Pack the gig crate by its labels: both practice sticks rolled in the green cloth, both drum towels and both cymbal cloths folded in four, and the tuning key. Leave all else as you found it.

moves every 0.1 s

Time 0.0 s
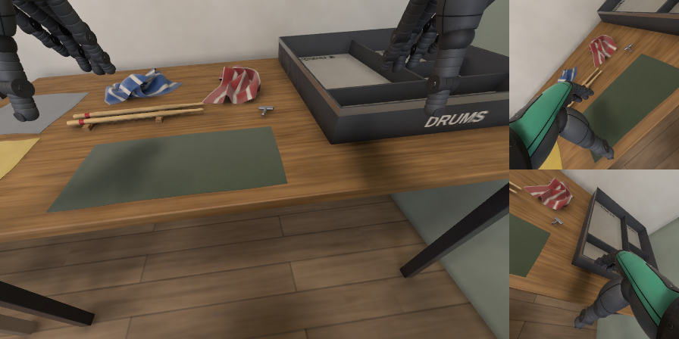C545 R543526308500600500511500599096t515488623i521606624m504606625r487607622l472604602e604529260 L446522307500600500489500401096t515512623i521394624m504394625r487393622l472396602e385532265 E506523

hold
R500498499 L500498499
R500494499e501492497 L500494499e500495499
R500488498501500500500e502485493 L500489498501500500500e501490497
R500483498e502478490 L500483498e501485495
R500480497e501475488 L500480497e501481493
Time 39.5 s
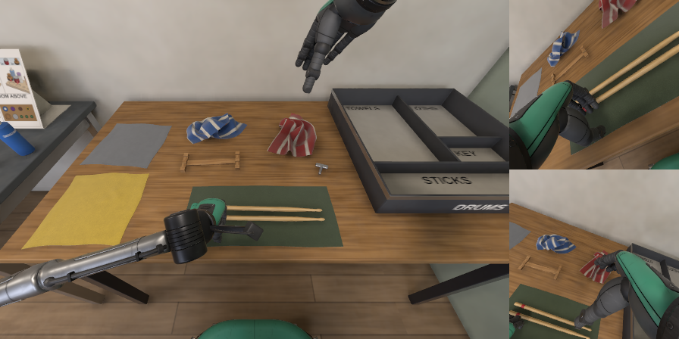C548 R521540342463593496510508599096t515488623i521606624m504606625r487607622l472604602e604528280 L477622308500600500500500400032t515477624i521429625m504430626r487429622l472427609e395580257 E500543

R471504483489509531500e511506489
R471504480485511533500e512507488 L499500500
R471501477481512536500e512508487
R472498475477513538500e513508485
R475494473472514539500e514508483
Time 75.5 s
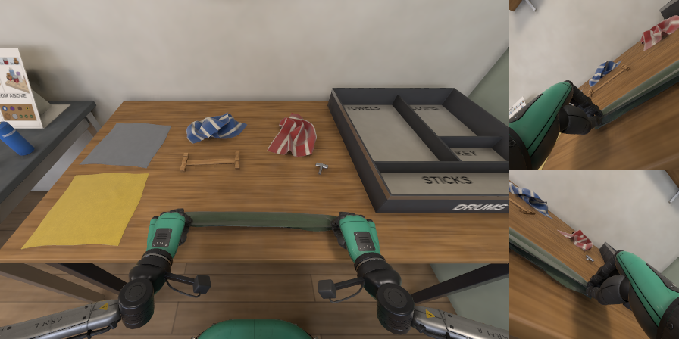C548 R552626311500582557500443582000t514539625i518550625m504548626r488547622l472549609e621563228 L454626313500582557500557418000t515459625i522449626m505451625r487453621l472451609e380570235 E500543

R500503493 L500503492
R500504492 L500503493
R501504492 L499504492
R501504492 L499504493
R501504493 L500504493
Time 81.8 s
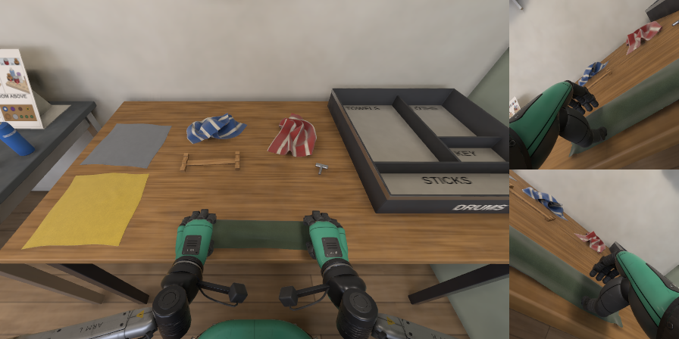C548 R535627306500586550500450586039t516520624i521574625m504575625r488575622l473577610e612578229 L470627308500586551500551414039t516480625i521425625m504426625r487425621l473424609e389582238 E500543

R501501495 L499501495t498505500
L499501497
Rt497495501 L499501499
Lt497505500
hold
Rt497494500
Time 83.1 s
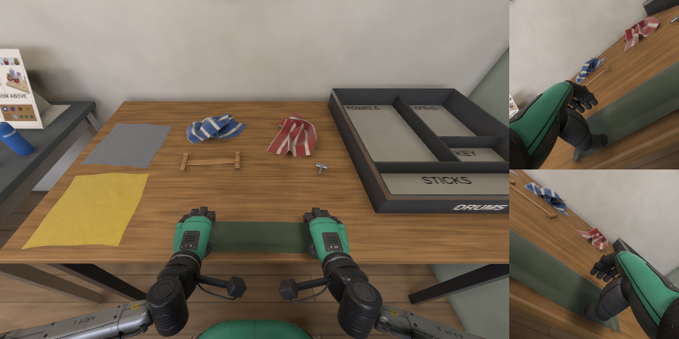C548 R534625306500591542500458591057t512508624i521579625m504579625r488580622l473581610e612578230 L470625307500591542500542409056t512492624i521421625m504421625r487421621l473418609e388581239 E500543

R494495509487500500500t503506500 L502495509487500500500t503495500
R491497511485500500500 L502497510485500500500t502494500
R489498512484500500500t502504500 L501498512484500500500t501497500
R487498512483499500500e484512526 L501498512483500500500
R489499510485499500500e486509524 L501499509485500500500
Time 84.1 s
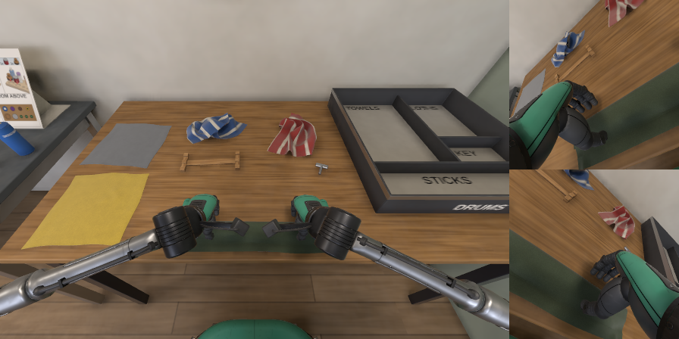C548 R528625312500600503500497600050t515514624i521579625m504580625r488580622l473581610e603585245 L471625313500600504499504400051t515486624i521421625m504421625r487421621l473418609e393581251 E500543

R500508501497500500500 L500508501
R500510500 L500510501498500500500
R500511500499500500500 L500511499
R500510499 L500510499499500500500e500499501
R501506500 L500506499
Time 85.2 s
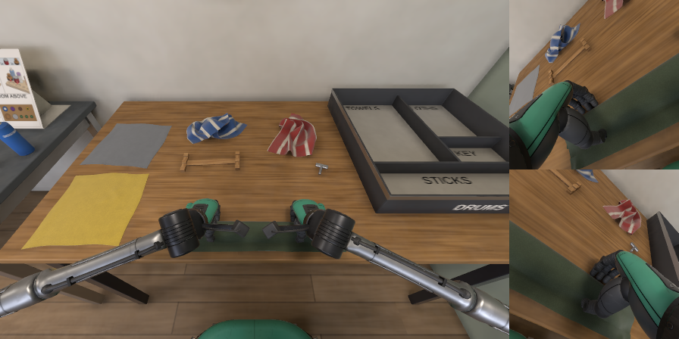C548 R528630312500600500500500600043t515518624i521575625m504575625r488576622l472579610e603586245 L471630313500600500500500400043t515483624i521425625m504425625r488425621l473423609e393582251 E500543

Rt500504500i500495500m500495500r500494500l500497500 Lt500496500i500505500m500505500r500505500l500506500
Rt500504500i500495500m500495500r500494500l500497500 Lt500496500i500505500m500505500r500505500l500505500
Rt500504500i500495500m500495500r500494500l500497500 Lt500496500i500505500m500505500r500505500l500505500
Rt500504500i500495500m500495500r500494500l500496500 Lt500496500i500505500m500506500r500505500l500505500
Rt500504500i500494500m500495500r500494500 Lt500496500i500505500m500506500r500505500l500505500
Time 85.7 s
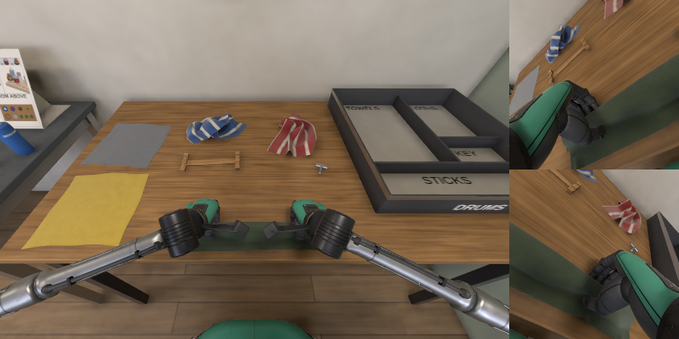C548 R528630312500600500500500600029t515523624i521567626m504568625r488566622l472574610e603586245 L471630313500600500500500400029t515477624i521433625m504433626r488433621l472432609e393582251 E500543

Rt500504500i500494500m500495500r500494500l500496500 Lt500496500i500505500m500506500r500505500l500505500
Rt500505500i500494500m500495500r500494499l500496500 Lt500495500i500505500m500506499r500505500l500505500
Rm500495500r500494499l500495500 Lt500494500i500506500m500507499r500505500l500505500
Rt500504500i500498499m500499500r500494500l500495500 Lt500498500i500507500m500507499r500505500l500505500
Rt500508498i500494498m500498499l500491500 Li500507499m500507499r500505500l500505500
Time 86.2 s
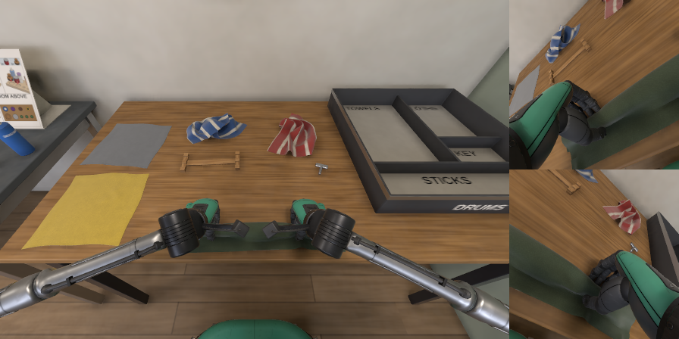C548 R528630312500600500500500600025t515523625i521564626m504563626r488559622l472567610e603586245 L471630313500600501500501400027t514480626i521438626m504438626r488440622l472440609e393582251 E500543

Rt500512497i500493498m500497498r500498499l500490500 Li500509499m500503499r500505500l500505500
Rm500497499r500497499 Li500509499r500506500l500505500
Lt501491498i500502499m500502499r500505500
Rt501504499i499497499 Lt501488498i500502499m500504499r500505500l500503500
Rt501506499i499496499m500499500 Lt501485497i500504498m500505499
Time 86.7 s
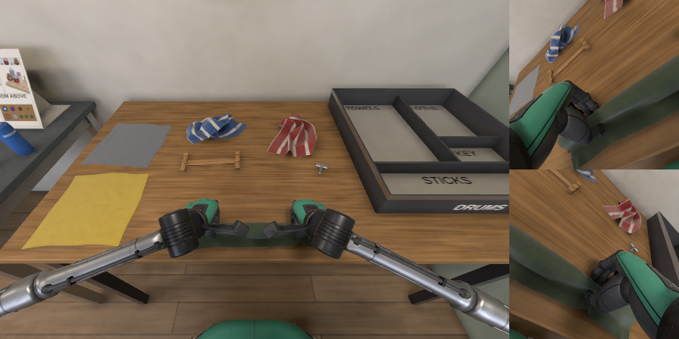C548 R528630312500600500500500600012t515532623i521559625m504560625r488556622l472558610e603586245 L471630313500600500499500400014t515473624i521444625m504443625r487446623l472446609e393582251 E500543

Rt501507499i500495499r500499499
Ri500495499m500498500l500499500 Lt501486497i499506498m500503499r501504498l501501500
Rt500508498l500498500 Ll501502500
Rt500509498i499493499m500498500 Lt501487497m500503499
Ri500493498 Li500506498l500501500
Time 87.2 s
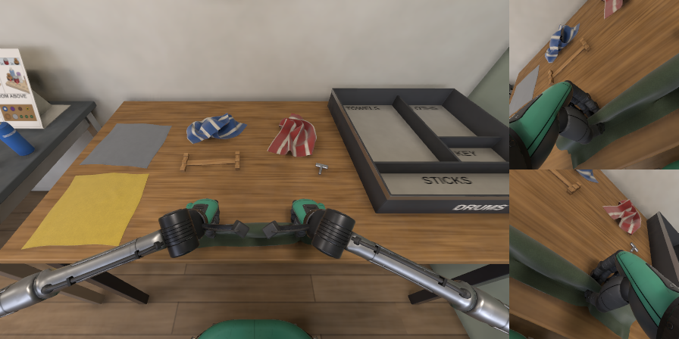C548 R528630312500600500500500600011t515533624i521559626m504559625r488556621l472556610e603586245 L471631313500600500499500400012t515472625i521445625m504445625r487445623l473449609e393582251 E500543

Ri500492498m500497499l500499500 Lm500503499
R500499500t501510497l500498500 L500498501
R500497500 L500496501t501486496i499506498
R500496501 L500494502r500504498l500501500
R500495501r500501500 L500493502
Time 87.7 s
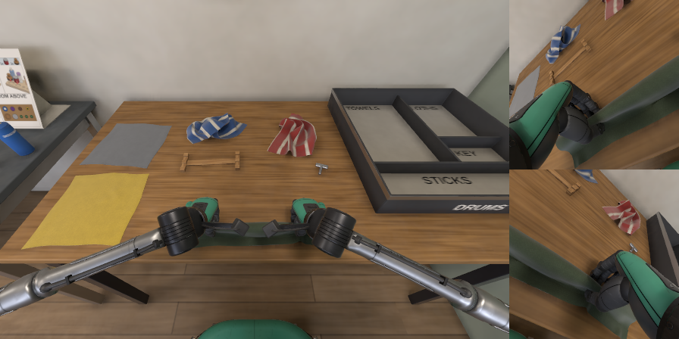C548 R528629312500600500500500600010t515533624i521559626m504558625r488555621l472554610e603586245 L471629313500600500499500400012t515472625i521446625m504445625r487445623l472449609e393582251 E500543

R499493501 L501493502
R499492501 L501493502t501486497
R499492502499500500500 L500492502
R500492503 L500491503499500500500
R500491505499500500500 L500491505498500500500m501503499
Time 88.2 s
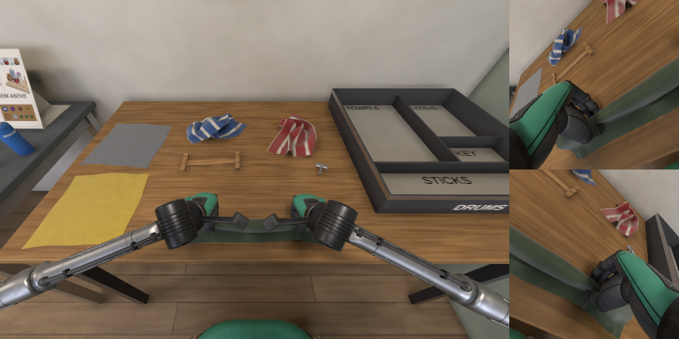C548 R528626313500600499500501600010t515533624i521559626m504558625r488556621l472554610e602585246 L471625314500600500499500400012t515473625i520446625m504445625r487445623l472449609e393581253 E500543

R500490507498500500500 L500491508t501485496i500507498
R500489509497500500500 L500490509498499500500
R500488511497500500500 L500489510497499500500m500504499
R499488513497500500500 L500488511496500500500
R499489512496500500500 L501489511496500500500l500501500
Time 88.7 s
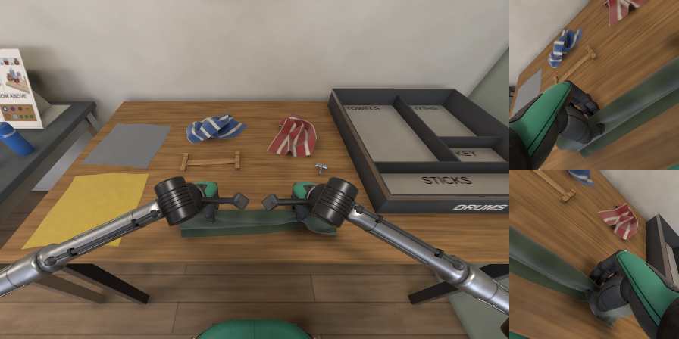C548 R528620318500600494500506600006t515535623i521555625m504557624r488557621l472554610e600585251 L471620319500600495499495400012t515473625i521446626m504445626r487446622l472449609e395581257 E500543

Ri499493498 L501492508
R500497503m500498500l500499499 Lt501484496
L500499500r501503499
Rt501507498
Ri500495498
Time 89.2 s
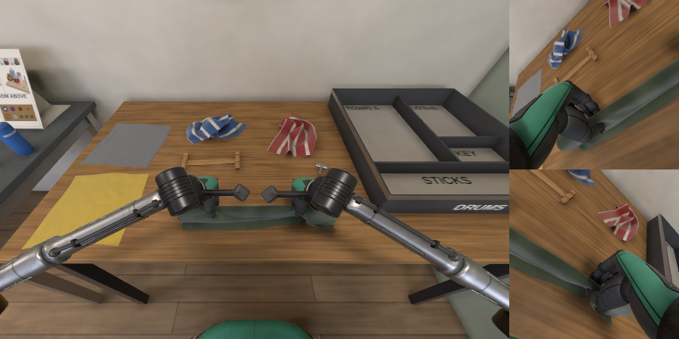C548 R527619320500600493500507600003t515536623i521554625m504555624r488557621l472554609e599585254 L471619321500600493500493400011t516472625i521446626m504446626r488448622l472450610e396580259 E500543

Li500508497m500504498
Rt501507498
Rl501500500
Lt500487497i499506498m500503499
Lt500489498
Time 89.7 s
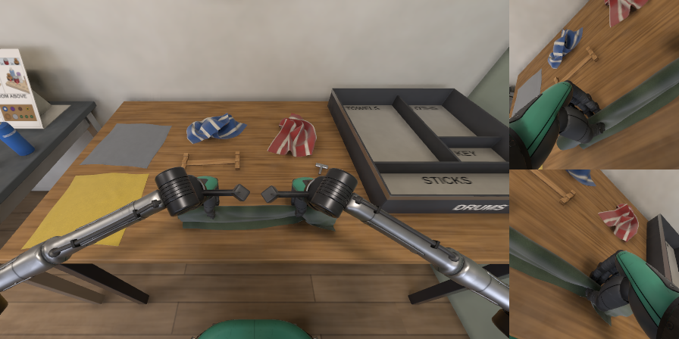C548 R528619320500600493500507600003t516536623i521554625m504555624r488557621l472555609e599585254 L471619320500600493500493400011t516472625i521446626m504446626r488448622l472449610e396580259 E500543

R500499500
Lt500488497l500502500
hold
hold
Lm500504498
Ll501501499
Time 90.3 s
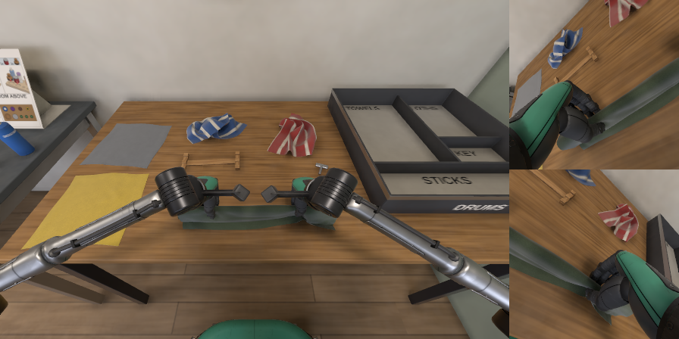C548 R528619320500600493500507600003t516536623i521554625m504555624r488557621l472555609e599585254 L471619320500600493499493400011t516472625i521446626m504446626r488448622l472450610e396580259 E500543

hold
Lm501504499
hold
hold
hold
hold
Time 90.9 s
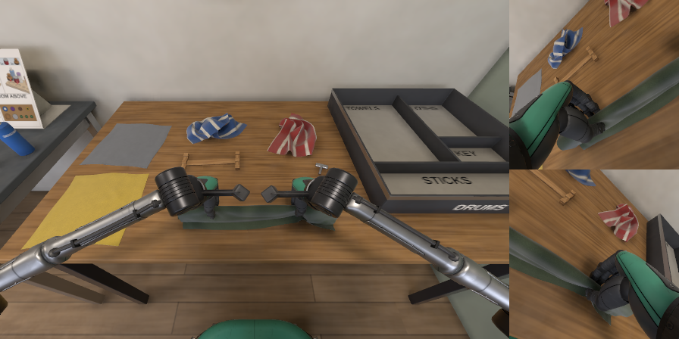C548 R528619320500600493500507600003t516536623i521554625m504555624r488557621l472555609e599585254 L471619320500600493499493400010t516472625i521447626m504446626r488448621l472450610e396580259 E500543

hold
hold
hold
hold
hold
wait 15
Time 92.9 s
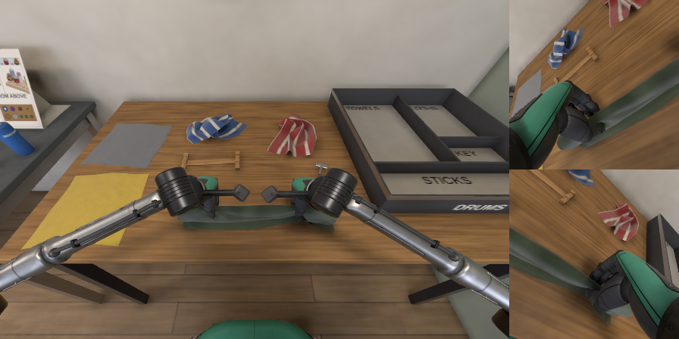C548 R528619320500600493500507600003t516536623i521554625m504555624r488557621l472555609e599585254 L471619320500600493499493400010t516472625i521447626m504446626r488448621l472450610e396580259 E500543

hold
hold
hold
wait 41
R501491503501500501500 L500491503501500500500
R502483506 L501483507
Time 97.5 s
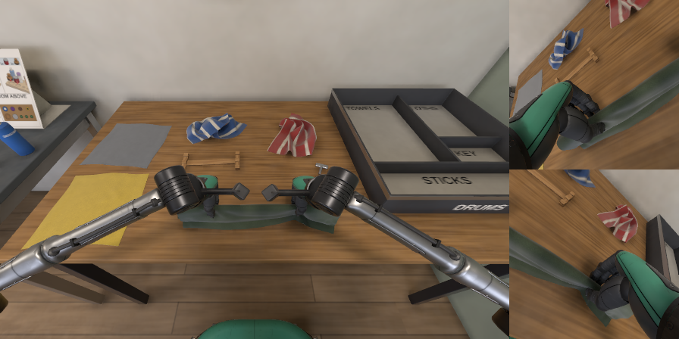C548 R528617320500600494500506600003t516536623i521554625m504555624r488557621l473555609e599585254 L471617321500600494499494400010t516472625i521447626m504446626r488448621l472450610e396580259 E500543

R503477509502501500500 L503478509502500500500
R504478510502501500500e502493510 L504480509502499500500
R505479511502500500500 L505480509502499500500
R507481511502500500500 L507481510502500500500
R508482511502500500500 L508483511502500501500
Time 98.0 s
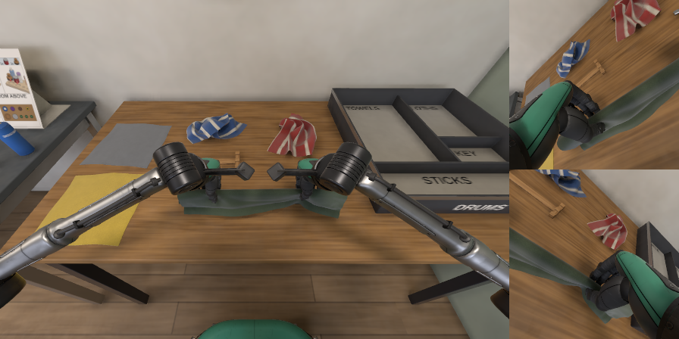C548 R530608325500600497500503600003t516536623i521554625m504555624r488557621l473555609e600582258 L474608326500600497500497400010t516472625i521447626m504446626r488448621l472449610e399579264 E500543

R508484512502500501500 L508485512502500500500
R509485512502500501500 L509486512502500500500
R510487513502501500500 L510487513502500500500
R512489513502501500500 L512489513502500500500
R514491514502500500500 L513491513502500500500
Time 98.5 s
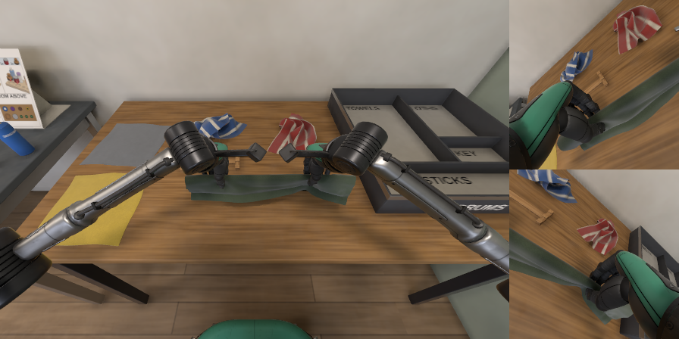C548 R535600332500600500500500600003t516536623i521554625m504555624r488557621l473555609e601579260 L479601333500600500499500400010t516472625i521447626m504446626r488448621l472450610e405579271 E500543

R518491514503500500500 L517492513503499500500e515497515
R521491514 L520492514503499500500
R525491515502500501500 L524492515503500500500
R527492516502500501500 L527492516502500500500
R530493516503500501500 L531492516502500500500
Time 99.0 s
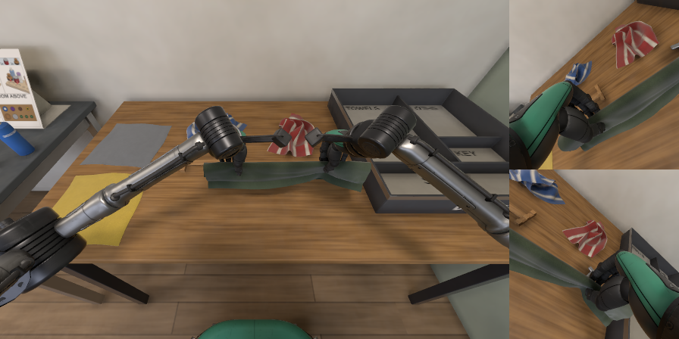C548 R547597340500600504500496600003t516536623i521554625m504555624r488557621l473555609e606575258 L491597341499600504500504400010t516472625i521447626m504446626r488448621l472449610e415578279 E500543

R533493516 L533493516502500500500
R536494516502501500500 L536494516503500500500
R537495517502501500500 L538494517
R539496518503501500500 L540495517503500500500
R539497517 L539496516503500499500
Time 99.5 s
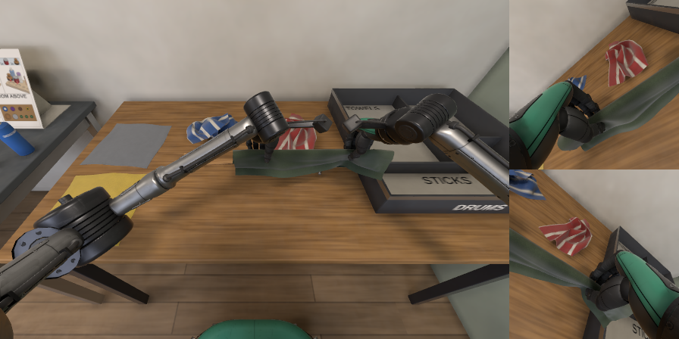C548 R565594349500600508500492600003t516536623i521554625m504555624r488557621l473555609e613569253 L509594349499600508499508400010t516472625i521447626m504446626r488448621l472450610e433575287 E500543

R527498511502500500500 L526498510
hold
hold
hold
L499499500
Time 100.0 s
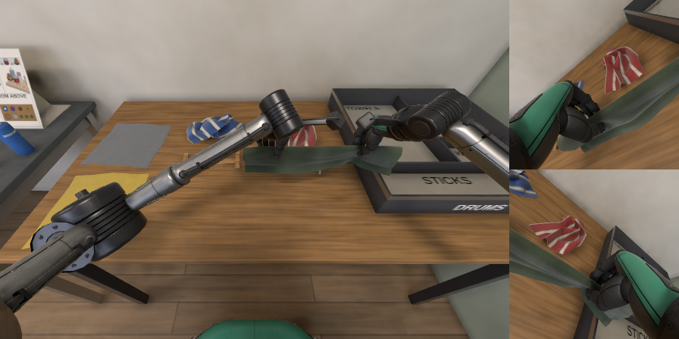C548 R570594351500600509500491600003t516536623i521554625m504555624r488557621l473555609e615567251 L514594351500600509499509400010t516472625i521447626m504446626r488448621l472450610e439574288 E500543

Le499497502
hold
hold
hold
B500499500
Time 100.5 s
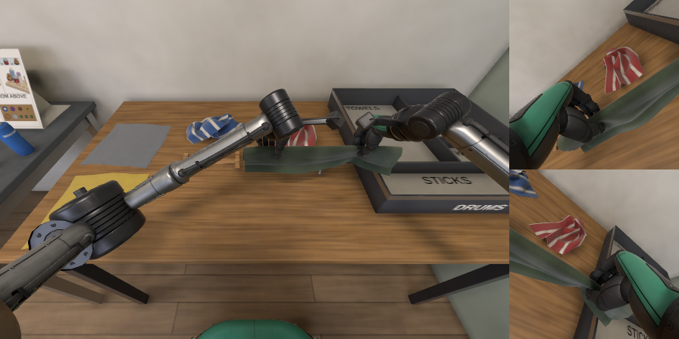C548 R570594351500600509500491600003t516536623i521554625m504555624r488557621l473555609e614567251 L514594351500600509499509400010t516472625i521447626m504446626r488448621l472450610e439574289 E500543

B500495500
B500488500
B500481501
B500474501
B500467501
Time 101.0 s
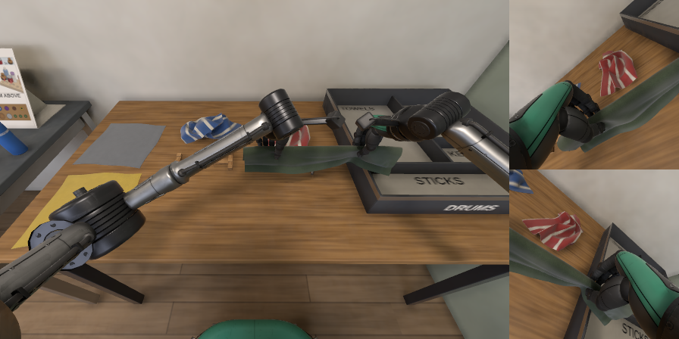C548 R570594351500600509500491600003t516536623i521554625m504555624r488557621l473555609e613567251 L514594351500600509499509400010t516472625i521447626m504446626r488448621l472450610e437574289 E500543

B500461500
B501456501
B501451501
B500446501
B500442501
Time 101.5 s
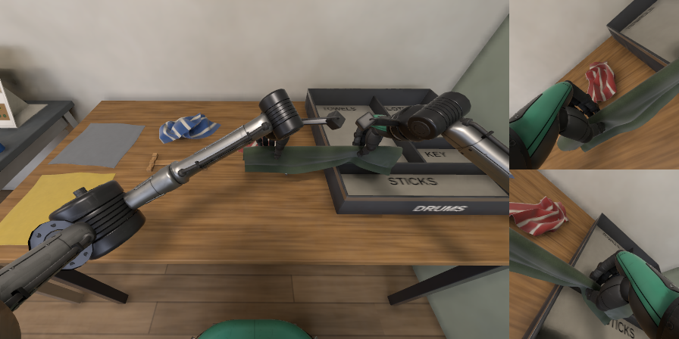C548 R570594350500600509500491600003t516536623i521554625m504555624r488557621l473555609e612567251 L514594351500600509499509400010t516472625i521447626m504446626r488448621l472450610e436574289 E500543

B500440501
B500438501
B500437501
B501436502
B500437502
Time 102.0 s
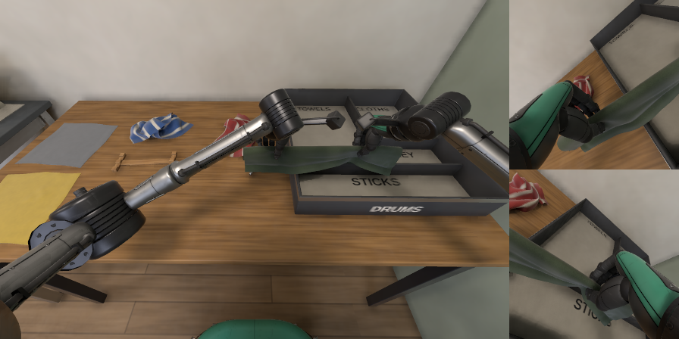C548 R570594351500600509500491600003t516536623i521554625m504555624r488557621l473555609e611567251 L514594351500600509499509400010t516472625i521447626m504446626r488448621l472450610e435574289 E500543

L500500500 B500439501
B500441501
B501444501
B500448501
B500453501
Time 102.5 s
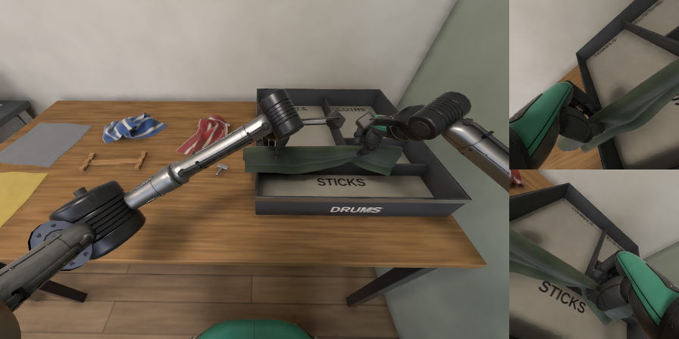C548 R570594350500600509500491600003t516536623i521554625m504555624r488557621l473555609e612567251 L514594351500600509499509400010t516472625i521447626m504446626r488448621l472450610e436574289 E500543

B500458501
B500464501
B500470500
B500477500
B500484500
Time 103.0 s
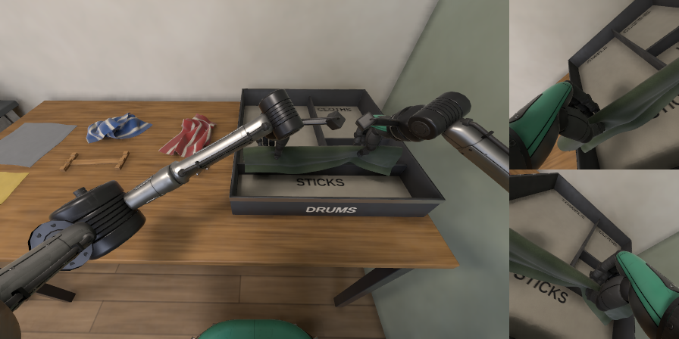C548 R570594351500600509500491600003t516536623i521554625m504555624r488557621l473555609e613567251 L514594351500600509499509400010t516472625i521447626m504446626r488448621l472450610e437574289 E500543

B500491500
hold
hold
hold
hold
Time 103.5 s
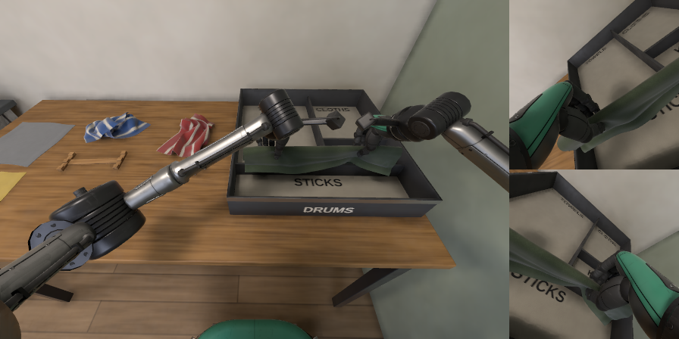C548 R570594351500600509500491600003t516536623i521554625m504555624r488557621l473555609e615567251 L514594351500600509499509400010t516472625i521447626m504446626r488448621l472450610e439574289 E500543

hold
hold
hold
hold
hold
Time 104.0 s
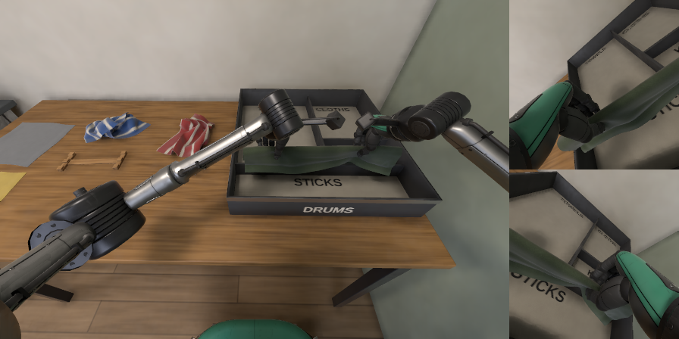C548 R570594351500600509500491600003t516536623i521554625m504555624r488557621l473555609e614567251 L514594351500600509499509400010t516472625i521447626m504446626r488448621l472450610e439574289 E500543

hold
hold
R505509502501501500500 L505509503501500500500
R509519504503501500500 L509519507503500500500
R511525506503501501500 L511525508503500500500
R510523506503501501500 L509523507503500500500
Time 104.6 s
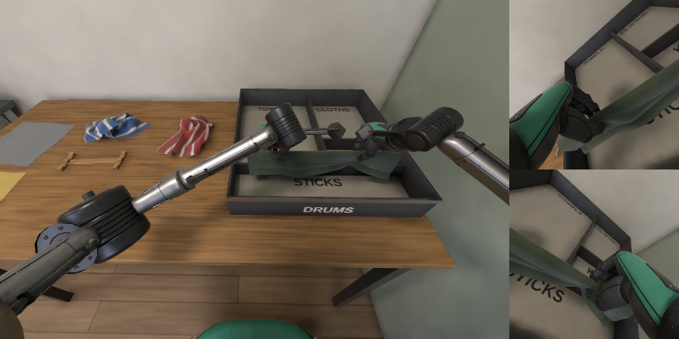C548 R573601352500599512501488599003t516536623i521554625m504555624r488557621l473555609e615568249 L517601354500599512499512401010t516472625i521447626m504446626r488448621l472450610e440575288 E500543

R507521505502501500500 L506521505502500500500t500486497i499507498m500504498
R504519503502501500500 L504519503502500500500
R501517502 L501517502t500488497i500506498
R500516501 L500516500t500487497
R499515500 L499515500t500489497i500503499
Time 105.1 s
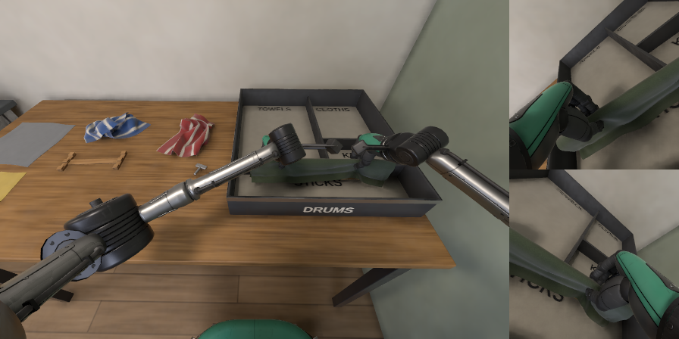C548 R575611354500599514502486599003t516537623i521554625m504555624r488557621l473555609e614571247 L519610355500599514498514401001t515467624i521452624m504450624r488449621l472448610e442578286 E500543

R500514500 L499514500t501489497m500501500
R500512499 L499514500t501489497i499503499
R499511499 L499513500t501489497
R500510500 L500510501
R500509500 L500508501i500504499
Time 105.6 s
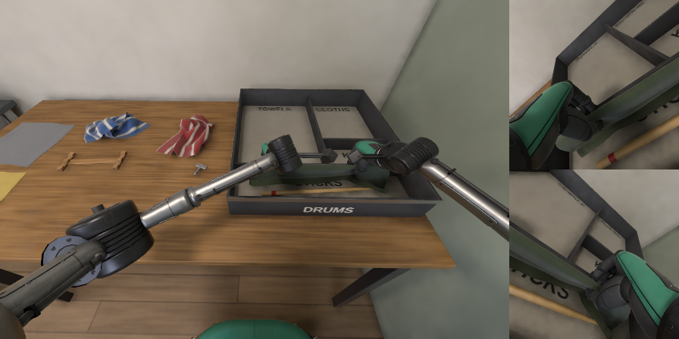C548 R575617354500599514502486599002t516537623i521554625m504555624r488557621l473555609e612574247 L518616355500599514498514401000t515465624i520451625m504451624r488449621l472448610e442580284 E500543

R500507500500500500500 L501507499e500499501
R500505498 L500506498
R499504496499500500500 L500505497499499500500m500501500
R499503494498500500500 L500504496497500500500
R499504493497500500500 L500504494497500500500t501489497
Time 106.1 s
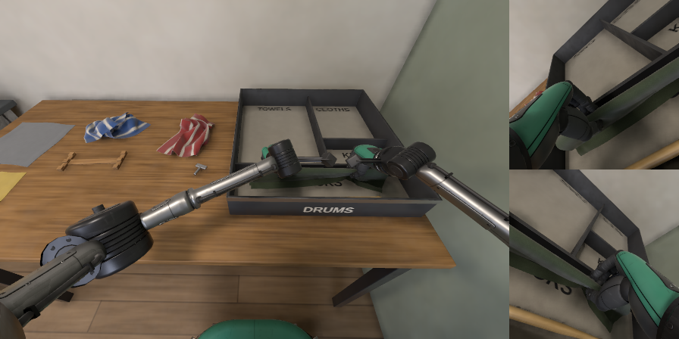C548 R575619352500599512502488599002t516537623i521554625m504555624r488557621l473555609e612574246 L518619354500599512498512401000t515465624i521451625m504452624r488449621l472448610e442580284 E500543

R499503493496500501500 L500503494497500500500
R500503493496500501500 L500503493496499500500
R500502493496500500500 L500503493496499501500
R500503493496500500500 L500503492496499501500
R500503494496500500500 L500504492496500500500
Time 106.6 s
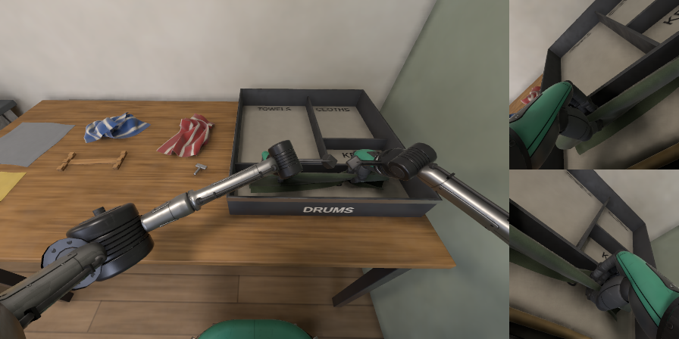C548 R575621349500600505502495600002t516537623i521554625m504555624r488557621l473555609e613573245 L518621350500600505499505400000t515465624i521451625m504452624r488449621l472448610e442581283 E500543

R500503494495500500500 L500504493495500500500
R500504494495500500500 L499504494495500500500
R500504494495500500500 L500504494495499500500
R500504494495501500500 L500505494495499501500
R500504495494501500500 L500504495494500501500
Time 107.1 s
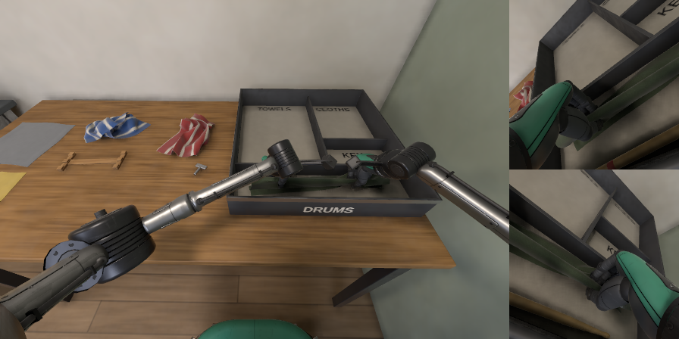C548 R575624345500600497502503600002t516537623i521554625m504555624r488557621l473555609e613573246 L518624346499600497499497400000t515465624i521451625m504452624r488449621l472448610e442582283 E500543

R499504494494500501500 L499504495493500500500
R499504494493500501500 L499504495493500500500
R500504494493500500500 L499504494493500500500
R501505495492500500500 L500504494493500501500
R501505495492500500500 L500504494492499501500
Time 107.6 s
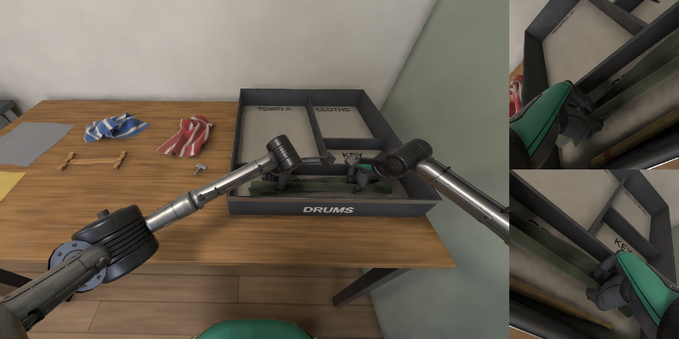C548 R575626342500599484501516599002t516537623i521554625m504555624r488557621l473555609e612574248 L518626343499599484498484401000t516465624i521451625m504452624r488449621l472448610e444582283 E500543

R501505494492501500500 L500505494492499500500i500506498
R500504494492500500500 L500505495493500500500
R500502496495500500500 L499504496495500500500
L500500498
Lm500501499
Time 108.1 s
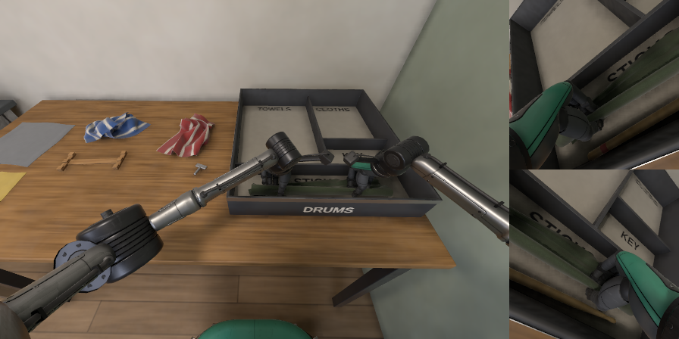C548 R575628340500597476502524597002t516537623i521554625m504554624r488557621l473555609e611574251 L518627341499597476498476403000t516465624i522450626m504452624r488449621l472448610e446582283 E500543

R500499500
Lm500501500
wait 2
R500497501501500500500 L499497501501500500500t500488497
R500494502503500500500 L499494502503500500500
R500491503504501500500 L499491502504500501500
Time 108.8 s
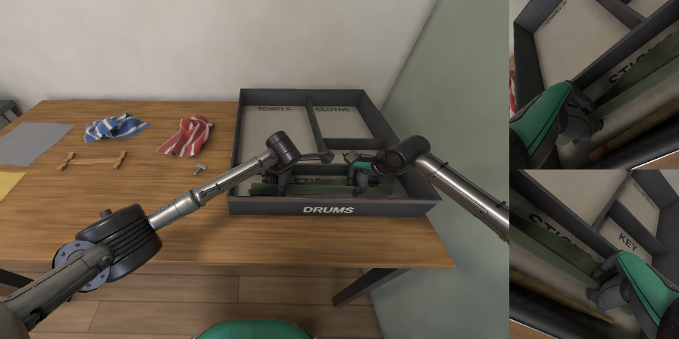C548 R575626341500598478501522598002t516537623i521554625m504554624r488557621l473555609e611574250 L518626342500598478498478402000t516465624i522450626m504453624r488449621l472449610e445582283 E500543

R500490503504501500500 L499490501504500501500
R500488503503500500500 L499489502504500500500
R501487502504500500500 L500488502504500500500
R501485502504500500500 L500486503504500500500
R501484502504500500500 L500484503504500500500
